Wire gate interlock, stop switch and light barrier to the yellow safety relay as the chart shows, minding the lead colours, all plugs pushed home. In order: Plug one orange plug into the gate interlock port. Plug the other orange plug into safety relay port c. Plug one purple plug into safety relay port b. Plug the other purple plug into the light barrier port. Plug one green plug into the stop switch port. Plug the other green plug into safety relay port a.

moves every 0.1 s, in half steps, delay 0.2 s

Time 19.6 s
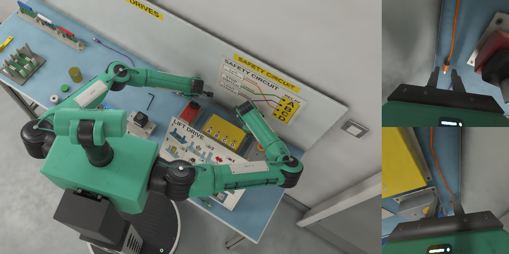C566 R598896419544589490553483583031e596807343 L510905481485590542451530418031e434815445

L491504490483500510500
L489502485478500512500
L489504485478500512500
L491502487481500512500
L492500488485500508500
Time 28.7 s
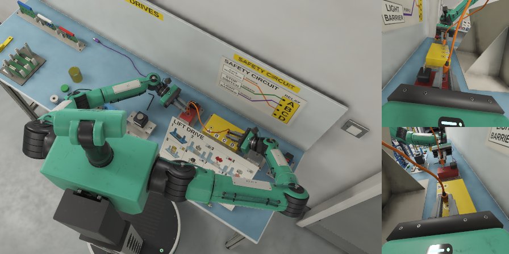C566 R558888414423541549554500584015e596804316 L510889444578522441440500420014e384861437

R499502499 L497502500
R499508499 L499508499501502499500
R496510498501502499500 L499510499
R496512498 L499512499
R497510497 L499512499
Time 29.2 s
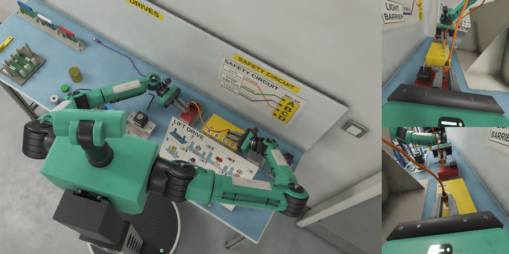C566 R558889414423541549554500584015e596805317 L510890444578522441440500420014e384861437

R499510499 L496512498
R497512497 L497514500
R497512497 L497514500
hold
R496510498 L499514499
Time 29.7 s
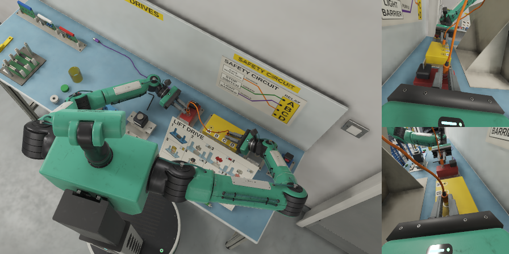C566 R558891414424540551555499584015e596806317 L510893444578521441439501420014e386862435

R496512498 L499516499
hold
R496512498 L497516500
hold
R496510498 L497512500
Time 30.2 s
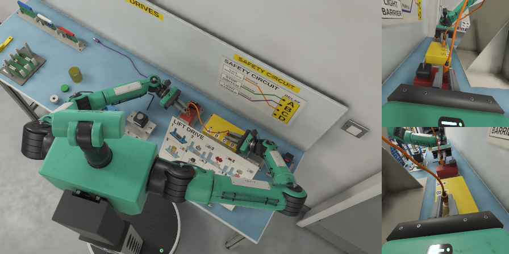C566 R558892414423540551555499584015e596807318 L510894444578521441439501421014e387863435

R497508497 L497514500
R497510497
L497516500
hold
hold
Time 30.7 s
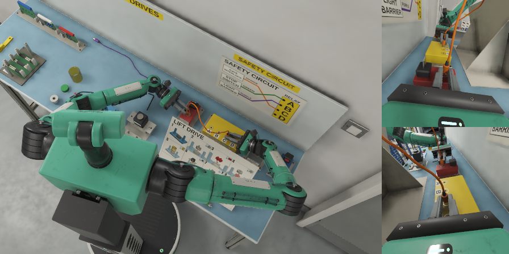C566 R558893414423540551555499584015e596807318 L510894444578520441439501421014e387863435

hold
R496506498 L497508500
R496502498 L497502500
R496498498 L497498500
L497496500
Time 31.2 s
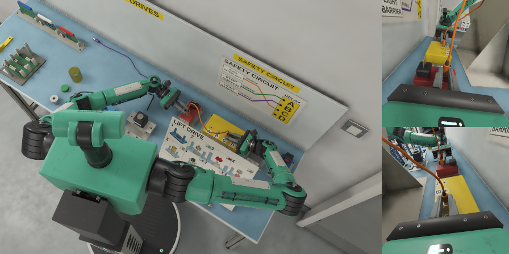C566 R558893414423540551555499584015e596807318 L510895444578521441439501421013e387863435

R497496497
hold
hold
R497496497500500500516 L497496500500498500518
hold
hold
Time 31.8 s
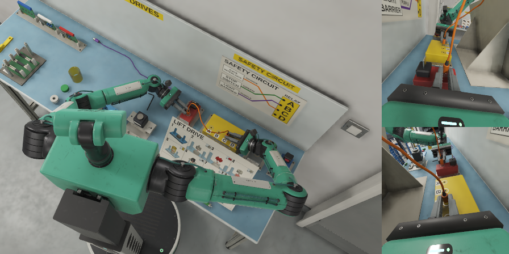C566 R558893414424541550555499584015e596807318 L510895444577523441439500421013e386862435

hold
hold
hold
hold
hold
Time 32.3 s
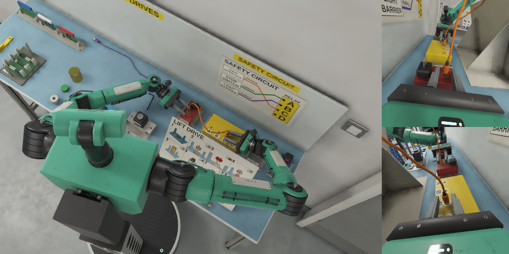C566 R558892414424541550555499584031e596806318 L510894444578523441440500420031e386862435

R506490495 L487494506
R521474484499498499500 L468488521
R528446480497494497500 L449482539503502500500
R525414483496490496500 L437476549503502503500
R515396489493486490500 L434474555507500510500
R503390497489482485500 L436474555515498519500
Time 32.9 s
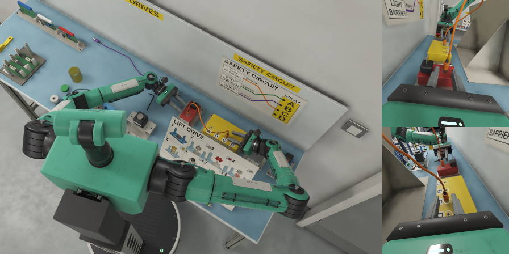C566 R561887411423542548553500585031e596803314 L504892449578523441439500420031e381861437

R490392507488480481500 L444476551519498524500
R482392513487480480500 L447478551520498525500
R476396519490480480500 L448480550520496525500
R468398524490482480500 L447480551520496525500
R459402529491484478500 L445482553519498524500
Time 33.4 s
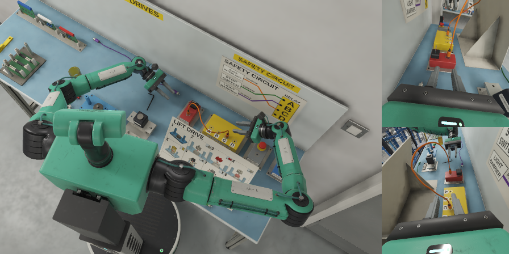C566 R562859411424557532539502592031e595794307 L489886463573543446441501420031e369850446

R453408532491484478500 L442484555519498526500
R444418540491486476500e511504574 L438486556520496528500
R437428547491490473500e508498592 L435488562523496528500
R429442553492494470500e503496611 L427492566524496529500
R424462559492498470500e497494622 L423494570524494529500
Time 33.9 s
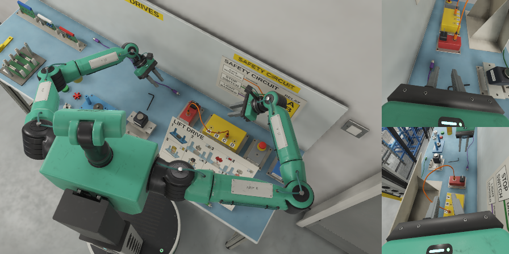C566 R552835420434574515526503596031e597795318 L475882478561567459443501418031e361835454

R418480561490500468500 L422498571525494531500
R419498563490504468500 L419502571524494532500
R420516564492506467500 L414502572523494531500
R422532566492508467500 L412502572524494529500
R425544563490510466500 L412504572523496528500
